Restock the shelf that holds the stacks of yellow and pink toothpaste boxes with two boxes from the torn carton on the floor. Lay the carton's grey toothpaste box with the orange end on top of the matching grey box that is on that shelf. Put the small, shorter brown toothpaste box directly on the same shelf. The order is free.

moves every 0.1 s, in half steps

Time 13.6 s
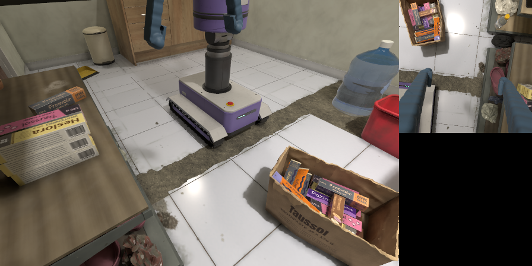C539 R500531374500600500418500443190e511339438

R500498500
R500502500
R500514500e500518500
R500530502e500534502
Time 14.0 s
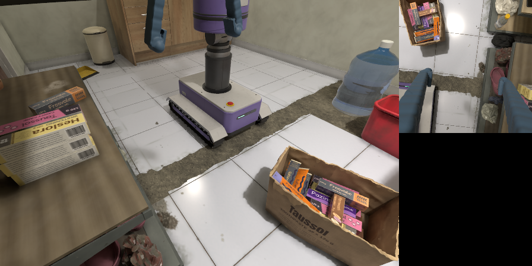C539 R500534374500600500418500443190e511341437

R500544502e500546500
R500550500e499550496
R500546500e499548496
R500542500e500544498
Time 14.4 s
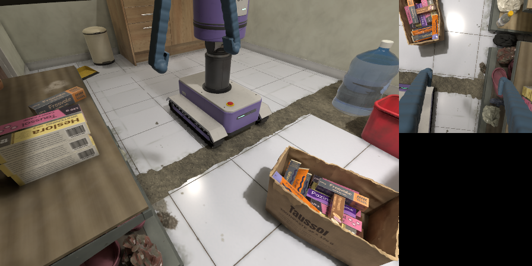C539 R500545373500600500418500443190e511351437

R500538502e500540500
R500536502e500540500
R500526502e499534504
R498512500e501522506
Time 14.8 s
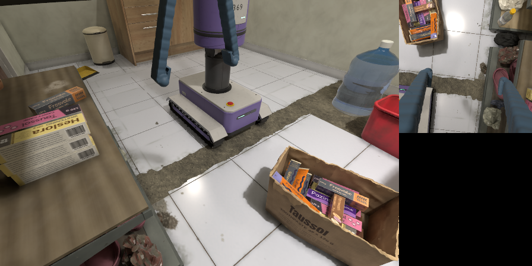C539 R500552374500600500418500443190e511359437

hold
R500496500
hold
hold
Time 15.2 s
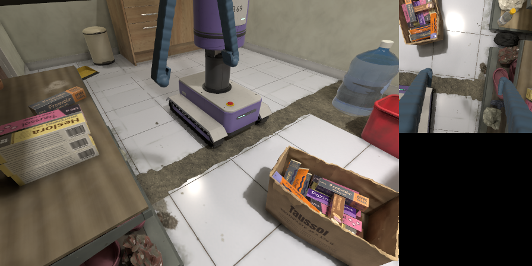C539 R500552374500600500418500443190e511360438

hold
R500498500
R505502497
R511506492498500500500
R518510485496500497500
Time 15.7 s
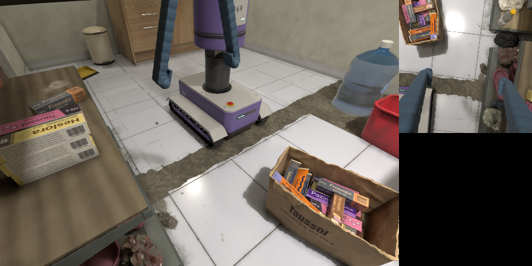C539 R501553372500600500418500443190e512361437

R523512479496500497500
R530518474496500497500
R539524471494500497500
R543526466493502495500
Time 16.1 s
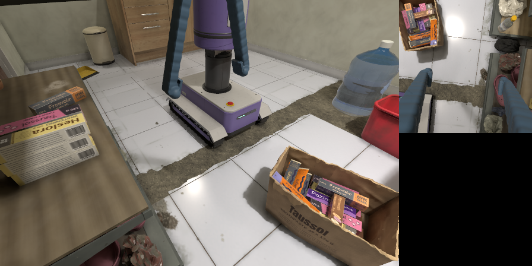C539 R508558367502600497418500443190e515365433

R550528461493502495500
R555534458491502495500
R561538455491500495500
R568540453489502494500
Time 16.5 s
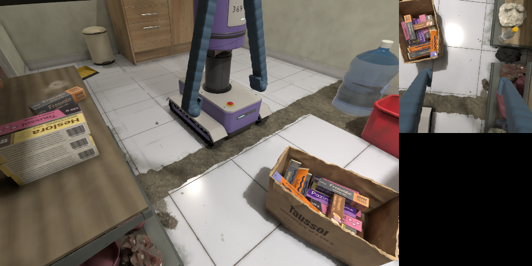C539 R520565358504600493417500444190e520372428

R572544448489502494500
R576548451489502494500
R578550449487504494500
R580552449487504494500
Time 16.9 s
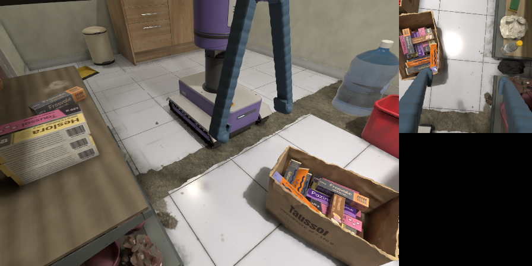C539 R536577347507599486416498446190e529382421

R584554452487504494500
R586558452487504494500
R586560454485504494500
R587562456484506496500
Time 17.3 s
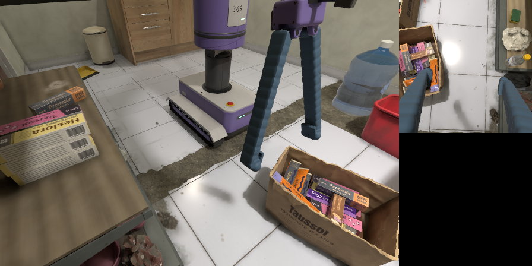C539 R554590337509597478414497449190e540394416

R587562460486508498500
R587562460486508498500
R584564464484510498500
R582564468486510498500
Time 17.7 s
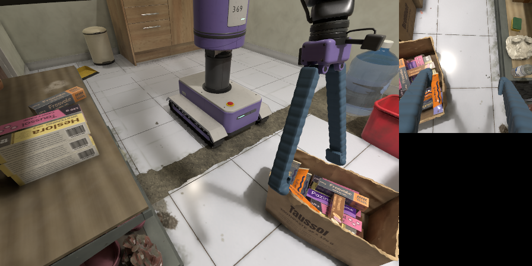C539 R572605330508595469411493455190e555409412

R577564469486512500500
R573566472488512502500
R570566480487514504500
R560566493489514506500
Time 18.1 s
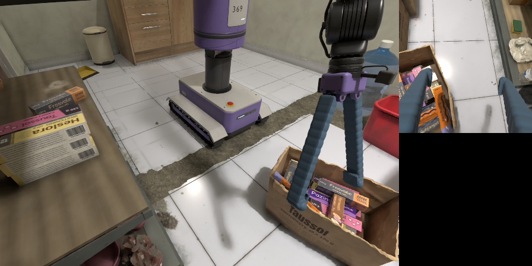C539 R587621327504592461407489464190e570425412

R554566502489514506500
R545566509489514506500
R542564516489516506500
R541556520489520506500
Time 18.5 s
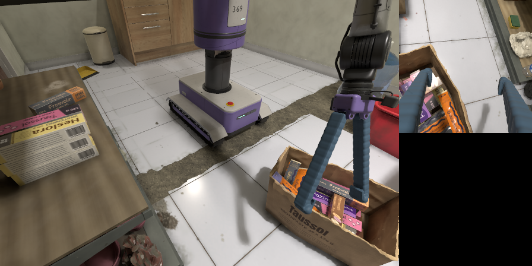C539 R597636329494589456405482476190e586442416

R541544522487522504500
R543530521486524502500
R546516519486528498500
R548506517486530496500
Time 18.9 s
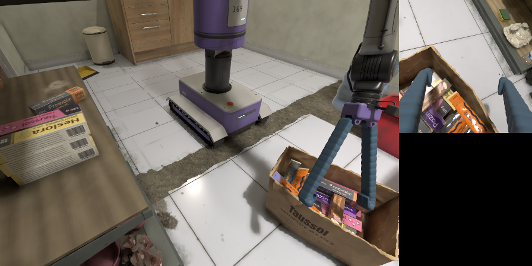C539 R607644333484585450402480497190e602454423

R548498519485530494500
R549494522485530492500
R545492525487528492500
R540494528489526494500
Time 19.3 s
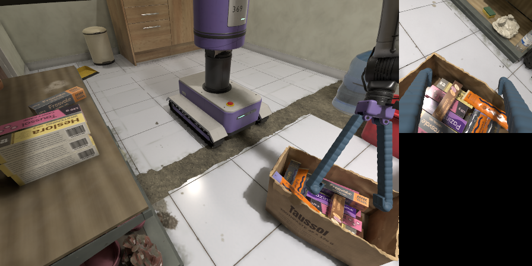C539 R617644338477581447403486521190e615460432

R538496530489524494500
R535496534491524493500
R533496533491522493500
R529498535493520495500
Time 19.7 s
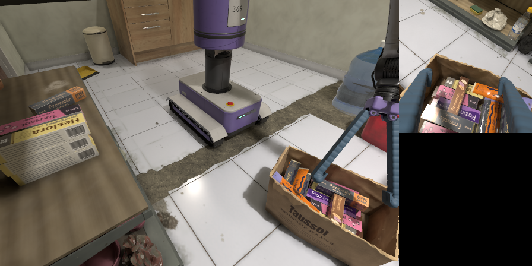C539 R625644345471579446408493539190e624464439

R523498534494518497500
R522496530495516495500
R518498527495512495500
R515498524496510497500
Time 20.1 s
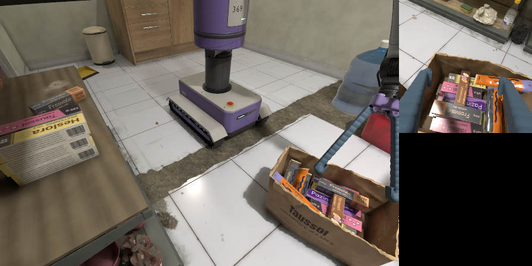C539 R630644352467577446414498550190e630466445

R513498522496510497500
R510496516498508498500
R504498511
R503498507500502500500
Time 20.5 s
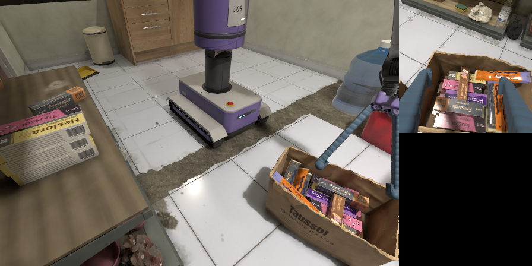C539 R632644355465577447416500555190e632468448

hold
hold
hold
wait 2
R500492500
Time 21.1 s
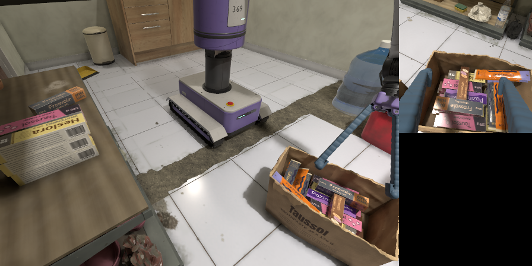C539 R632644356464577447417500556190e632468448

hold
R500494502
hold
hold
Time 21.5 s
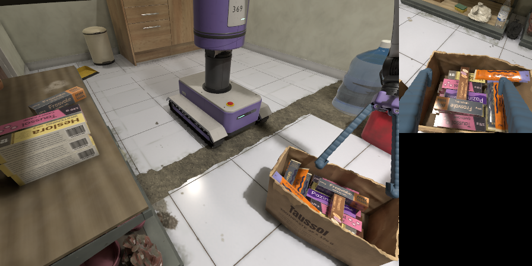C539 R632644356464577447417500555190e633467448

R498502498500500500460
R495510495500500500460
R493520493498500500460
R493526491498500500460
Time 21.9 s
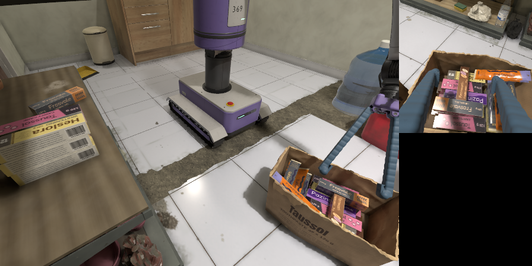C539 R631647355464577447417500556149e632471448

R492534487498500498460
R490540484498500498460
R489540482498500500460
R487542482498500500472
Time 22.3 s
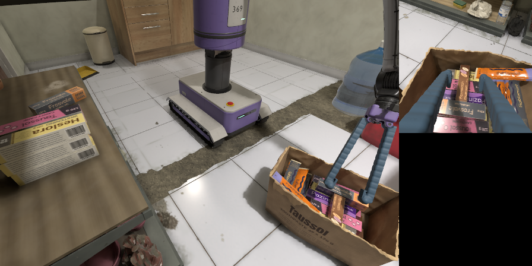C539 R629655352463577447418499557069e628482448

R489542482
R489542482
R489544482
R489544482
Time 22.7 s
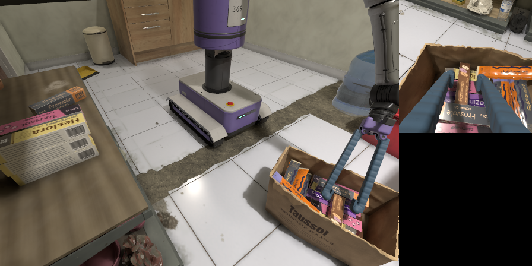C539 R626666348463577447418499557064e624495448

R490538484498498498500
R494530485
R496522489
R497516493
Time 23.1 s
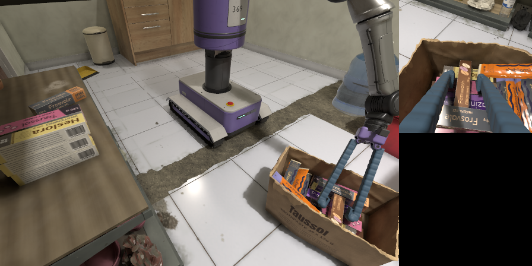C539 R625673345463577447418500557064e619506450

hold
hold
hold
R500498500
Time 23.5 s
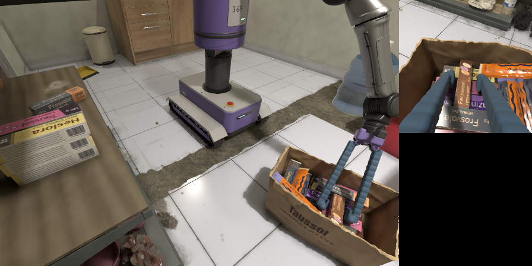C539 R625674345464577447417500556064e618507450

hold
R500496500500500500467
R502498498
R504502499
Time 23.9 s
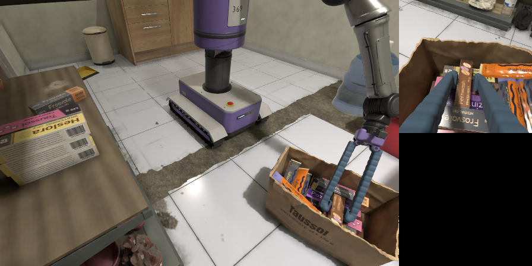C539 R625674344464577447417500556046e618508450

hold
hold
R502502500500500500493
R502502500500500500504
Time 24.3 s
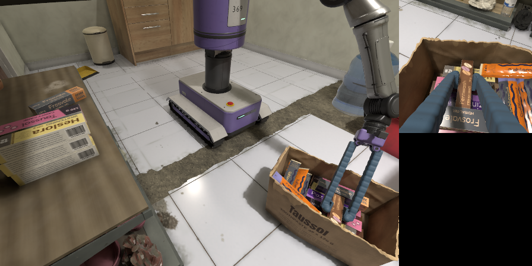C539 R625675344464577447417500556036e618509451

hold
hold
hold
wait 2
R500492500
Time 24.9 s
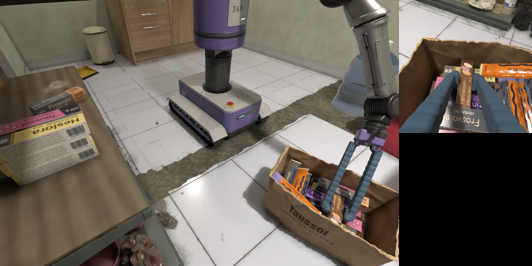C539 R625675344464577447417500556036e618509451

R498482500
R498468500
R498454500
R498442500
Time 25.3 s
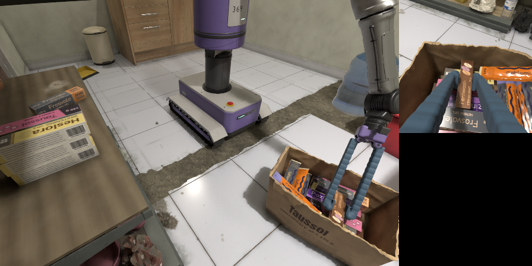C539 R625669344465576446417501556036e620500448

R498432500
R494428501
R491430503
R493432505
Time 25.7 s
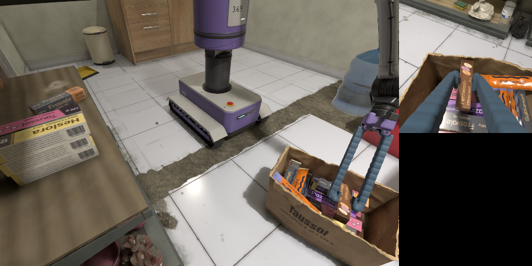C539 R624656344465577446417501555036e624482443

R495432505
R495440505
R495450505
R497464506
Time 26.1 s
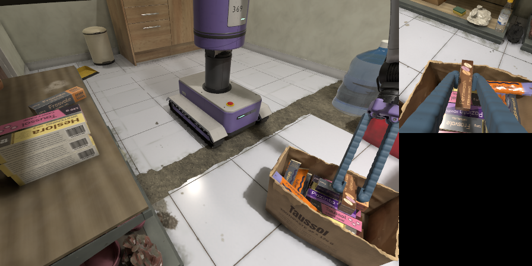C539 R623644345465577446417501556036e625468441

R499472504
hold
R500492500
hold
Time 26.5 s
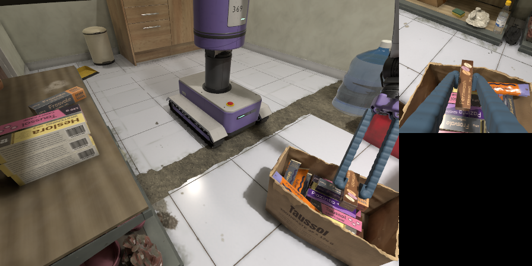C539 R623640346464577447417500556036e626465441

hold
R489486504
R476476509
R464464513
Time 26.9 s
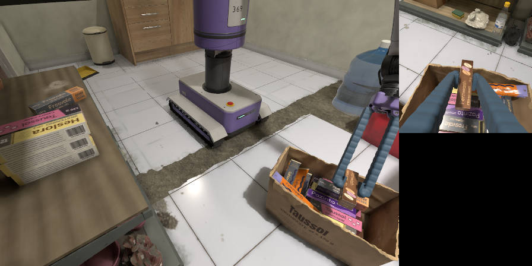C539 R621638346464576446417501556036e625461441

R451458515502504500500
R439446519
R428438522502506502500
R424436521502506502500
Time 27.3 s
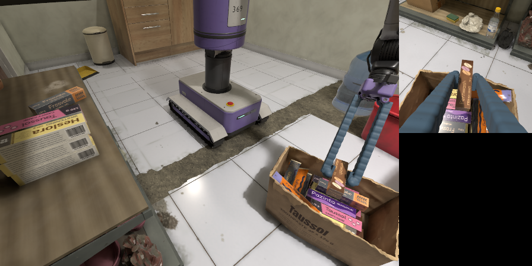C539 R609628350465577447418502557036e622446437

R422440521502508502500
R420446520
R418448520501506504500
R418452522501508504500
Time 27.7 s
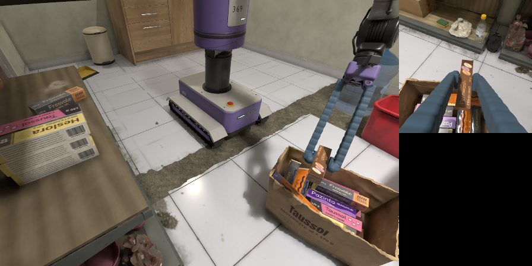C539 R592617355463577448419501559036e614431432

R419452526502508502500
R419450528500508502500
R419448530500508502500
R418448532501508504500
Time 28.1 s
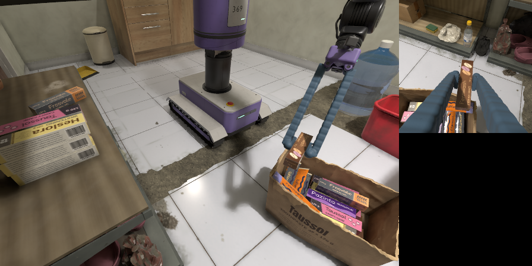C539 R574607361461577450422502562036e605418429

R418446532501508504500
R419446530500508502500
R416448532500508502500
R414450534502508502500
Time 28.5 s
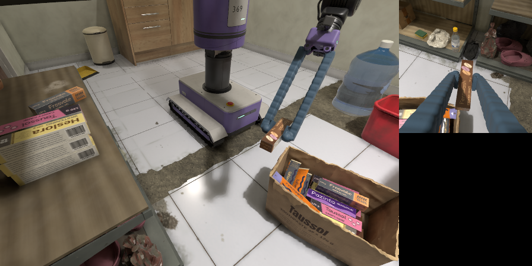C539 R556596367459577451425501566036e595406427

R416450534501508504500
R414450534501508504500
R412452535500508502500
R412454535500508502500
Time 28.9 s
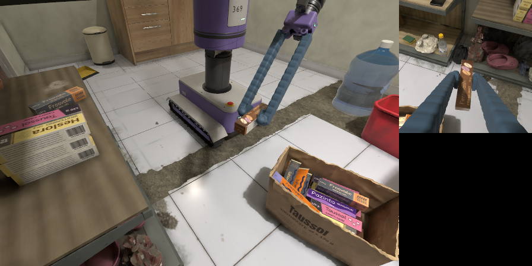C539 R538586375457577454428501569036e583396425

R415458538
R414462536499506504500
R412466535500508502500
R410466533500508502500
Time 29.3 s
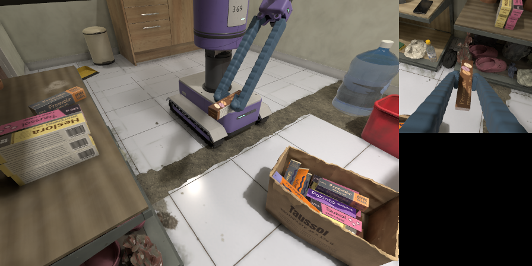C539 R521579381455577455430501571036e568388424

R410468533502508502500
R411470529
R411472527500506502500
R411476525500508502500
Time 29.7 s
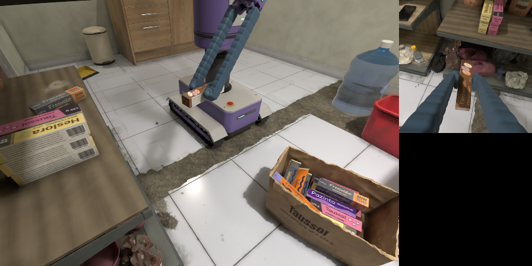C539 R499572389453577457433501575036e550383423

R414478524500508502500
R412484521500506502500
R412488517500506502500
R411492513500506502500
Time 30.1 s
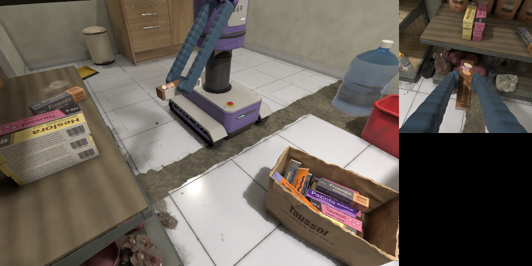C539 R480569393451577460437501577036e532380423

R411494511500506502500
R410496507500504502500
R409496503500504502500
R405496498
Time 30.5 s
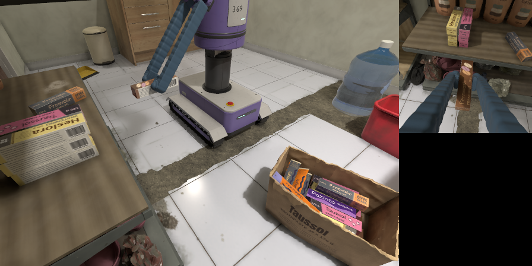C539 R461569394450577462439500580036e512379424

R406494494500504502500
R406494494498504502500
R406496494
R414498493500502502500
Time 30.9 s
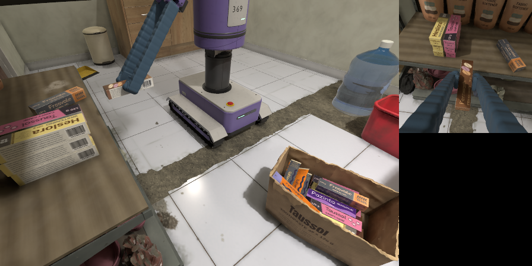C539 R440569393448577463441500581036e493379429

R427496491500502500500
R447496492
R464496497498502502500
R482496497
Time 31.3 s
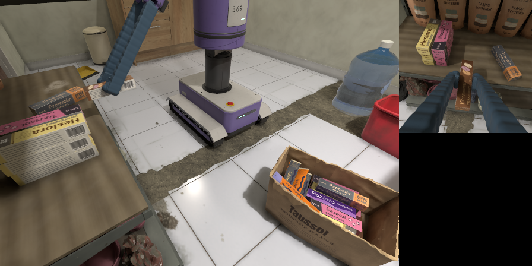C539 R427568391448577463442500582036e483379433

hold
hold
hold
hold
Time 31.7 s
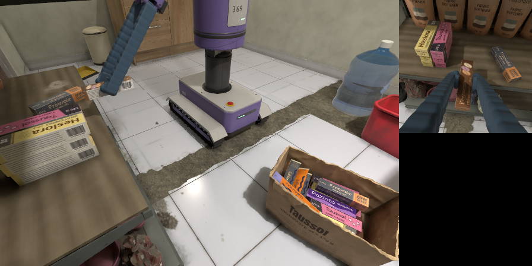C539 R427568391447576463443500582036e483379432

hold
R493498495
R484500487
R472504482
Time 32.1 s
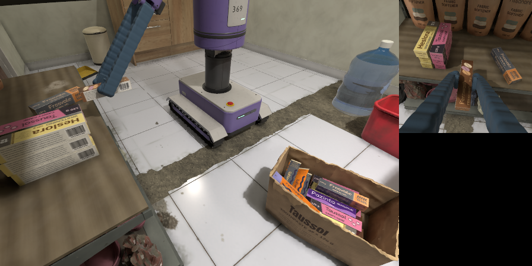C539 R424569389447577463443500582036e482380433

R465508477
R456510471
R448512466
R445514463
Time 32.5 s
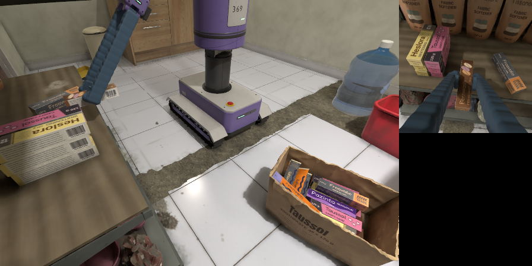C539 R414572382447577463443500582036e477383433

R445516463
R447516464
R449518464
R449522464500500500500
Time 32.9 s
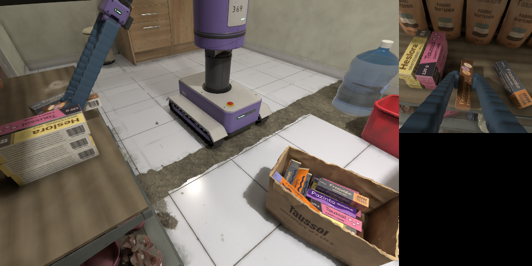C539 R403577374448577464443500582036e470389433

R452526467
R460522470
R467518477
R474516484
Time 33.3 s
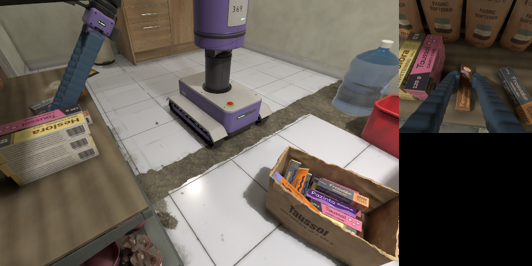C539 R394582367448577464443500582034e465396432

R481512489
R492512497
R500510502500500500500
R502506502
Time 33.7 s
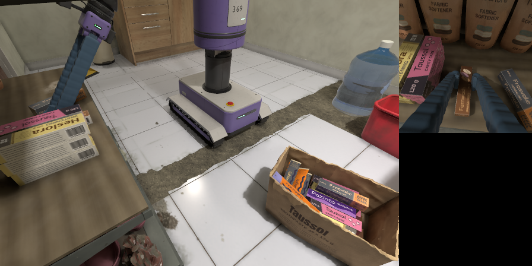C539 R393583366448577464443500582036e464398432

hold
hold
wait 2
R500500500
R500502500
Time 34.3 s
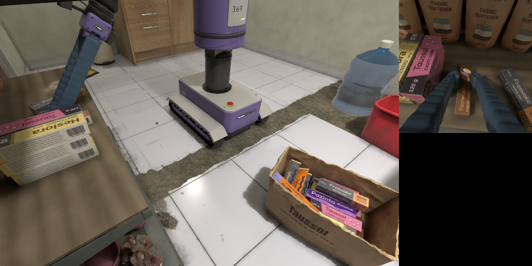C539 R393584366448577463443500582036e463399432

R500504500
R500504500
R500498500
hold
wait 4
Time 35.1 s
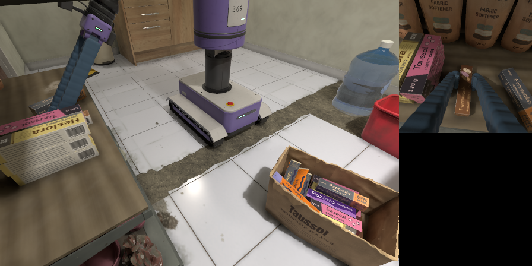C539 R393584366448577463443500582036e463399432

R500498500500500500528
hold
hold
hold
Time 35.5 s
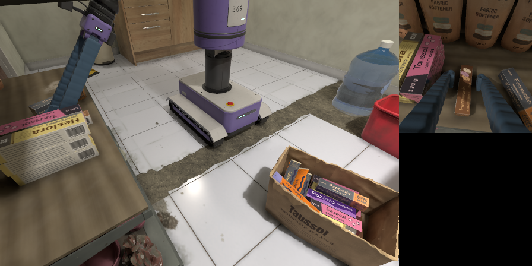C539 R393584366448577463443500582064e463399432

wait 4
R500496502
R505486505
R513474508
R520462513
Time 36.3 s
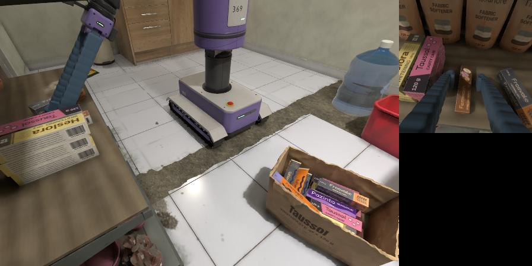C539 R394581367448577463443500582064e464397432

R527456520
R540450530500500500500
R553450538500498500500
R561454541500496500500
